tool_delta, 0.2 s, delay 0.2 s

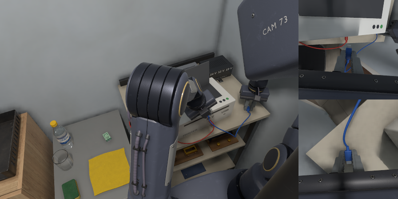R 407 812 653, -2 100 -5, -97 -1 24, 15. L 167 666 517, 40 88 25, 84 -47 29, 12. Base. Camera 825, -6 74 67, 100 9 0

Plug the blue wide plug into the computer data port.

R500499502500500500491 L498506505504501500489
